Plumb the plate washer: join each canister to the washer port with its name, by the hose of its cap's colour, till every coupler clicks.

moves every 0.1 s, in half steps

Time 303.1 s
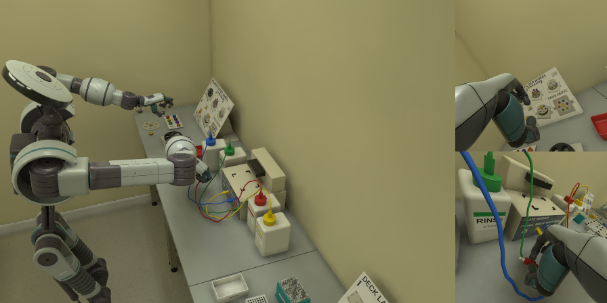C535 R462833660505599510583501445000t524543634i529571636m509555581e451743564 L406792772545584531431555453016t524467633i526416635m509446593e254723735

R495494482506526505500
R494492480507532508500
R495494478507534508500e502514486
R495496478506534507500e501512487
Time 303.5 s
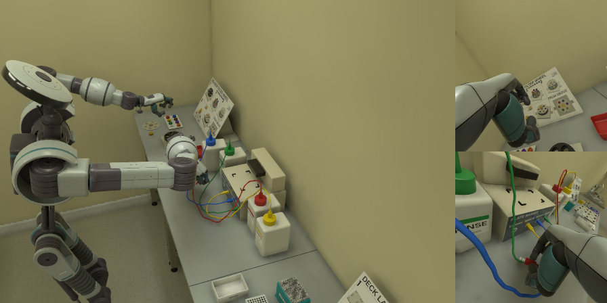C535 R461832656503599514570508429000t523543634i527571636m509555579e451746560 L406792772545584531431555453016t524467633i526416635m509446593e254723735

R497498479506534507500e500516485
R500500480507534510500e500520482
R505504480507534510500
R507508481507534508500
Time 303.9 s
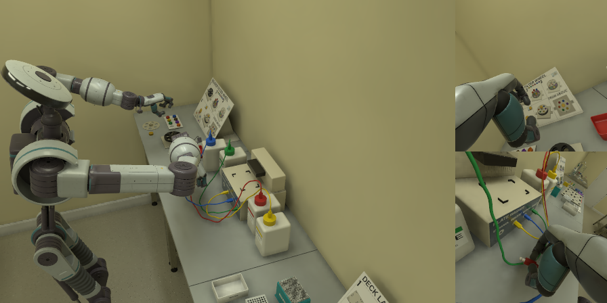C535 R460832652501598519550516415000t523543634i527571636m509555579e451750556 L406792772545584531431555453016t524467633i526416635m509446593e254723735

R507510479506534507500
R508510482506532507500
R507508485506528507500
R505506489505520504500e495532482
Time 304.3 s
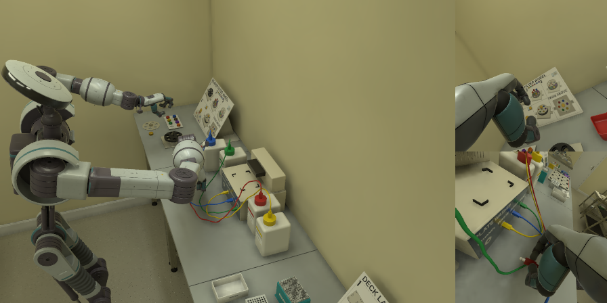C535 R462834649501597523528522407000t523543634i527571636m509555579e451756552 L406792772545584531431555453016t524467633i526416635m509446593e254723735

R503504493501510503500e494526489
hold
hold
R499500502500500500500
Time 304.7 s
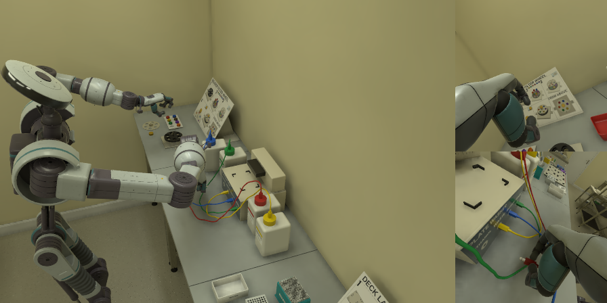C535 R463834648501597524524523406000t523543634i527571636m509555579e450759551 L406792772545584531431555453016t524467633i526416635m509446593e254723735

hold
hold
hold
R515502505
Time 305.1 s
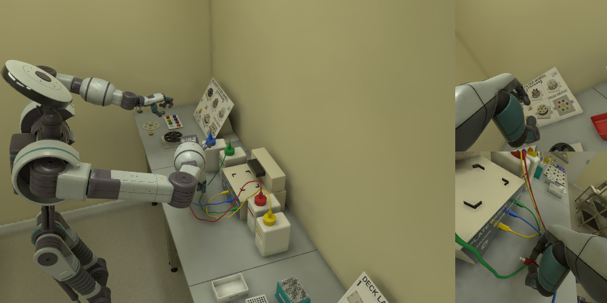C535 R463834648501597524524523406000t523543634i527571636m509555579e450759551 L406792772545584531431555453016t524467633i526416635m509446593e254723735

R534506512501498498500
R554510516
R561512520501498498500
R561512520501498498500e497490525
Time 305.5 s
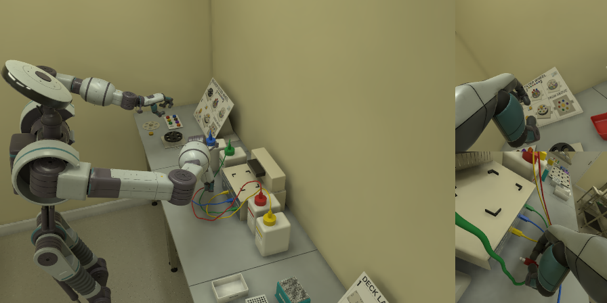C535 R474837651501597524525523406000t523543634i527571636m509555579e450759555 L406792772545584531431555453016t524467633i526416635m509446593e254723735

R556510517501496498500
R549504514
R539502511
R524500509t504521489i505479487
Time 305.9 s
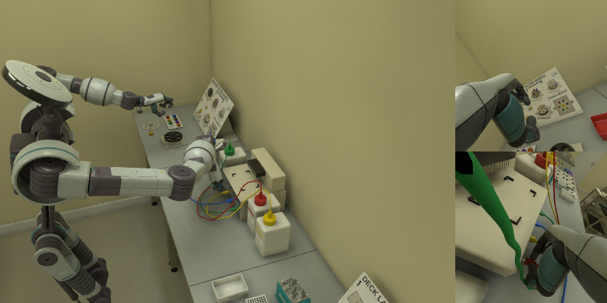C535 R483838654501597524527523406000t523543634i527571636m509555579e449757560 L406792772545584531431555453016t524467633i526416635m509446593e254723735

R515500505
R512498503
R509498504
R506500501
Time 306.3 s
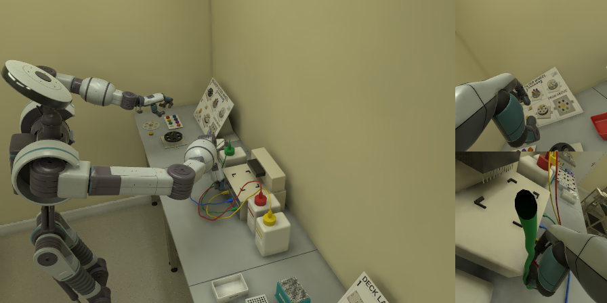C535 R485837655501597524527523406000t523543634i527571637m509555579e448757561 L405792772545584531431555453016t524467633i526416635m509446593e254723735

R504502500
hold
hold
R506500501
R510500502
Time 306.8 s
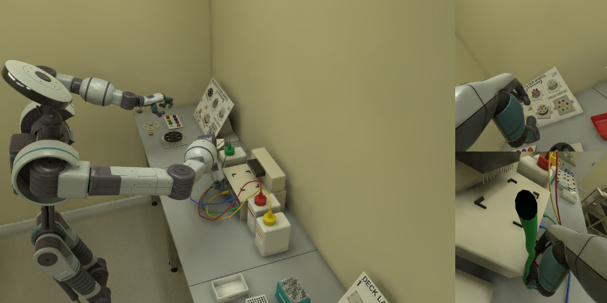C535 R485837655502597524527523406000t523543634i527571637m509555579e448757561 L406792772545584531431555453016t524467633i526416635m509446593e254723735

R512500503
R512500503
hold
hold
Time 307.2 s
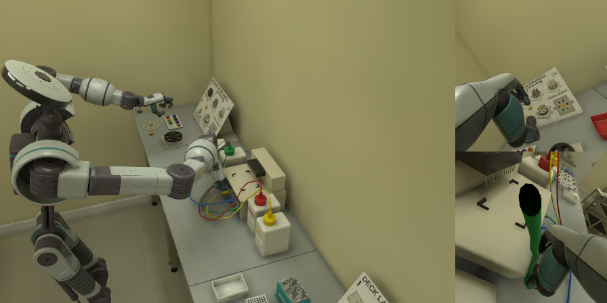C535 R486837656502597524527523406000t522543634i527571637m509555579e448757562 L405792771546584531431555453016t524467633i526416635m509446593e254723735

hold
R510502502
hold
R512500503
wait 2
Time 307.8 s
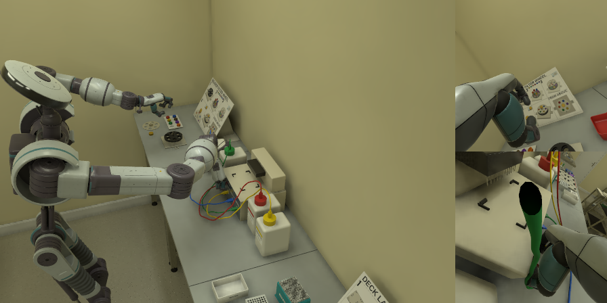C535 R486837656502597524527523406000t521543633i527571637m509555579e448757562 L405792771546584531431555453016t524467633i526416635m509446593e254723735

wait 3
R508500502t505518490i504481488m500500501
Rt504509495i502491493m500499506
Rt503498499i500503497m500500507
R504502502t503494500i499508498m500498510
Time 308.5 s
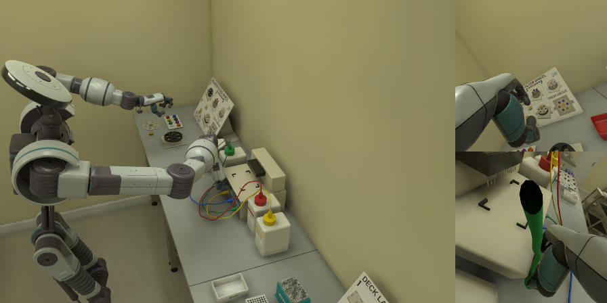C535 R487837656502597524527523406002t522542633i527574635m509555585e448757562 L405792772545584531431555453016t524467633i526416635m509446593e254723735

R490504498t503493501i499508499m500500509
R472508494e503502488
R465508490t501496500i500501500
R465508490t500499500
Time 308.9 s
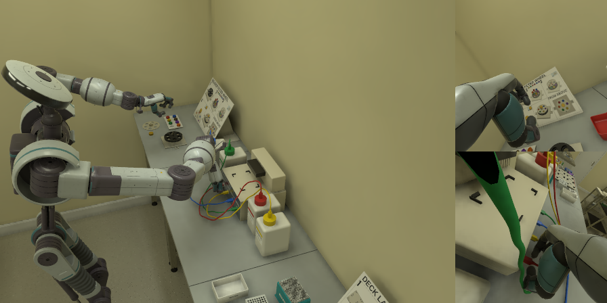C535 R482839655502597525527523406011t525536633i526580635m509554593e448757560 L406792772545584531431555453016t524467633i526416635m509446593e254723735

R477506493t500501500
hold
R500500500
hold
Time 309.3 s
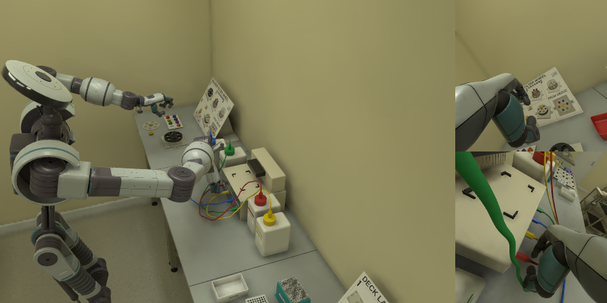C535 R480839654502597524527523406010t525537634i526579635m509555593e448758559 L406792772545584531431555453016t524467633i526416635m509446593e254723735

Rt500501500i500499501
Rt499504500i500496501
R502500501i500495500
R504500502t500504500i501494500
R504500502t500503500i501495500
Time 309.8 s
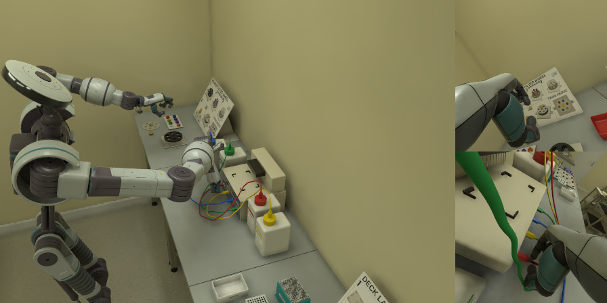C535 R480839654502597524527523406004t524541634i527574636m509555593e448758559 L406792772545584531431555453016t524467633i526416635m509446593e254723735

R504500502t500503500i501495500
R504500500t500503500i500495500
Rt500504500i500495500
Rt500504500i500495500
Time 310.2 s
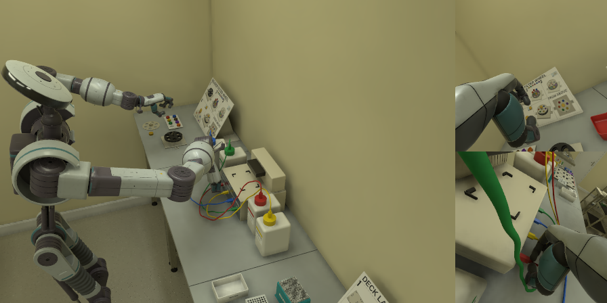C535 R481840654502597524527523406000t524544634i527569636m509555593e448758560 L406792772545584531431555453016t524467633i526416635m509446593e254723735

Rt501503498i501496498
Rt501511494i502489494m500500497
Rt503519489i504482488m500499496
R504496502t503521488i504481487
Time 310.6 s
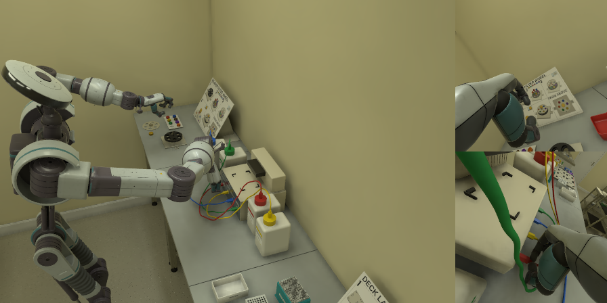C535 R481840654502597524527523406000t524546633i528566635m509554590e448758560 L406792772545584531431555453016t524467633i526416635m509446593e254723735

R506494501t503520489i504482488m500500496
R510496502m500500496
R514498502m500500496
R518500504m500500496
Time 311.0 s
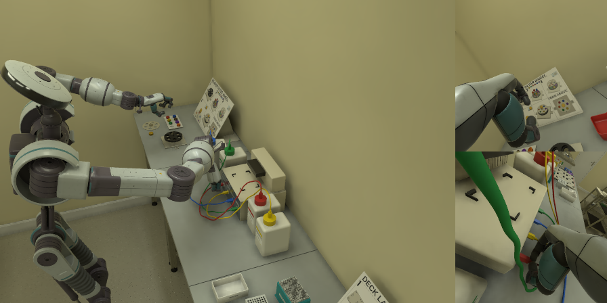C535 R481839654502597524527523406000t523547633i528566635m509554586e448758560 L405792771546584531431555453016t524467633i526416635m509446593e254723735

R522498506m500500496
R523498507
R523498507m500500496
R517500506
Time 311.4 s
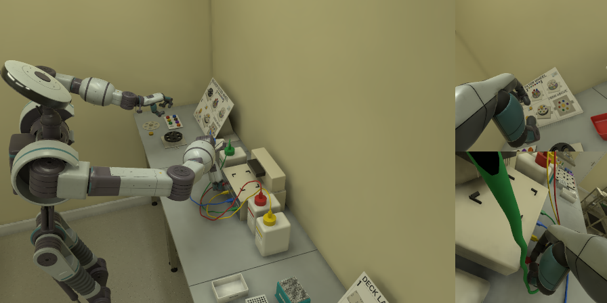C535 R483839655502597524527523406000t521547633i528567635m509554581e448758561 L405792771546584531431555453016t524467633i526416635m509446593e254723735

hold
Ri504481488m500502499
hold
hold
R510500502
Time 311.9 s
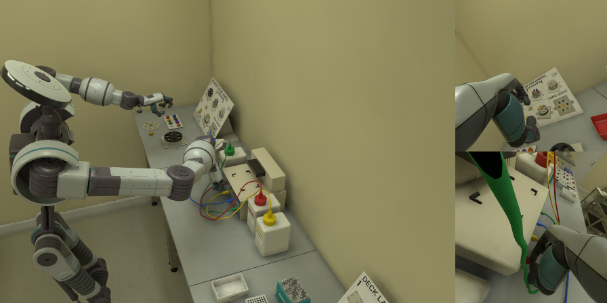C535 R483839655502597524527523406000t521547633i528567635m509556579e448758561 L405792771546584531431555453016t524467633i526416635m509446593e254723735

R504500500
R501500498
R499500497
R498500499
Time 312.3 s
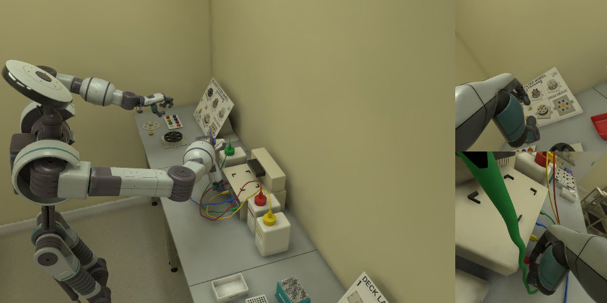C535 R482839654502597524526523406000t522547633i528566635m509556579e448758560 L406792772545584531431555453016t524467633i526416635m509446593e254723735

hold
Rt505516491i503485491m500500499
Rt504512494i502488494m500500498
Rt504510495i502490495
R501498498t503505497i500496497m500499502
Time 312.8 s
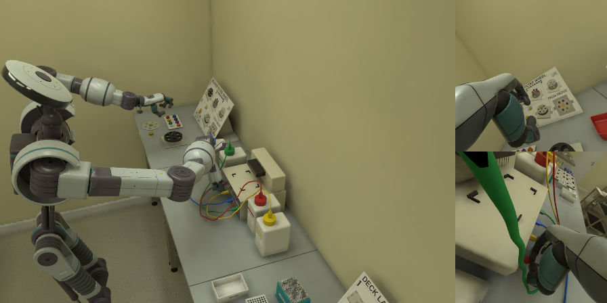C535 R482839654502597524526523406000t522546634i529566636m509556577e448758560 L406792772545584531431555453016t524467633i526416635m509446593e254723735

R503500499t502497499i498505499m500497509
R503500499t502491500i499513500m500496512
Rt502491500i498514500m500500511
Ri498509500m500501507
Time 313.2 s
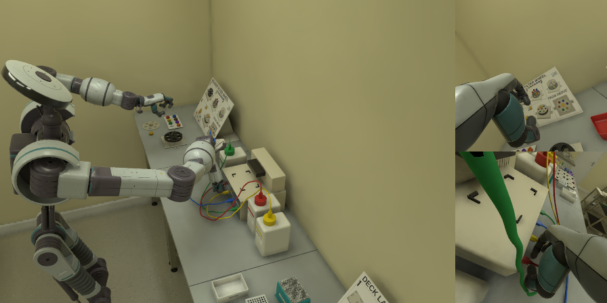C535 R483839654502597524527523406008t524538633i527579635m509553590e448758560 L406792772545584531431555453016t524467633i526416635m509446593e254723735

R500498500m500502504
R494490495e506488492
R485478491t500499500i500501500
R474466484500498500500
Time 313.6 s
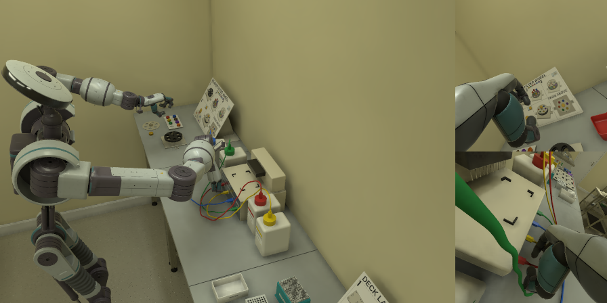C535 R480836653502597524527523406012t524536633i526581635m509554593e449757558 L406792772545584531431555453016t524467633i526416635m509446593e254723735

R464460479500496500500t500499500i500501500
R454452470497492496500t500498500i500502500
R445446466495488496500
R447440462493480492500t500498500e518462462
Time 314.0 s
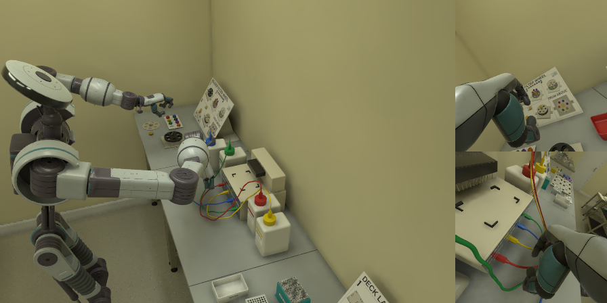C535 R470826646503597523534521408014t524534633i526583635m509554593e452753550 L406792772545584531431555453016t524467633i526416635m509446593e254723735

R452438462490474489500e518450466
R460438464489470486500
R466444464489468486500
R470448464489468486500e512440475
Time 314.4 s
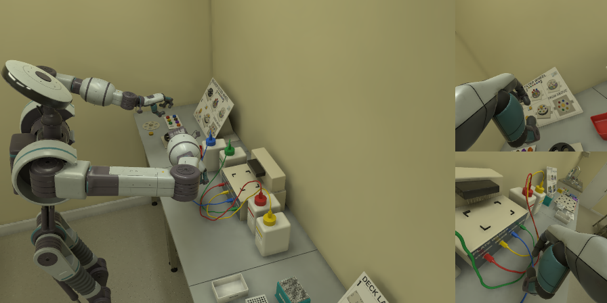C535 R463813639510598518555510417015t524533633i526583635m509554593e456743543 L406792772545584531431555453016t524467633i526416635m509446593e254723735

R472450461489468486500e512414479
R475452453487468485500e510414474
R476458447487468485500e508436464
R479462442489468486500e507450452
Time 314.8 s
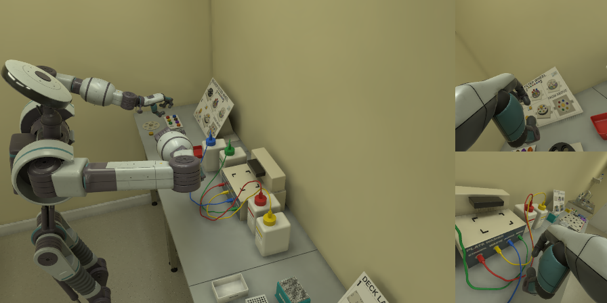C535 R458804629518598513573496432015t524533633i526583635m509554593e458728537 L406792772545584531431555453016t524467633i526416635m509446593e254723735

R481464436489468486500e505452447
R485468429489470486500e502452439
R486470425489470486500e500454434
R487472423490470484500e495454429
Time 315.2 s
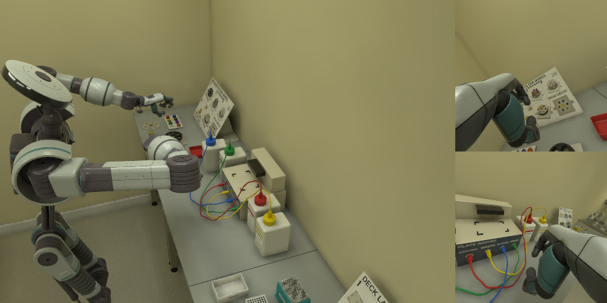C535 R455797614526596511585482451015t524533633i526583635m509554593e458718524 L406792772545584531431555453016t524467633i526416635m509446593e254723735

R488476426491472487500e494458429
R490480440492476489500e493464439
R492488456494484493500e494478455
R497492479497492496500
